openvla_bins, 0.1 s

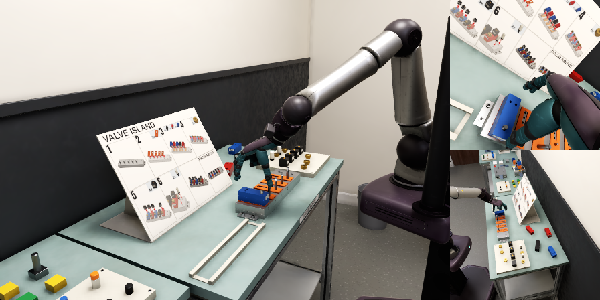R 82 83 993, -1 96 27, -84 -15 53, 92, tips 15 -7 125, 23 99 126, 6 102 126, -10 40 58, -22 42 53. Base. Camera 472, -3 -96 -29

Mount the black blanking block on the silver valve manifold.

128 123 145 128 146 133 255 128 128 128 128 128 128 128 128 128 128 128 128 128 127 129 128 128 128
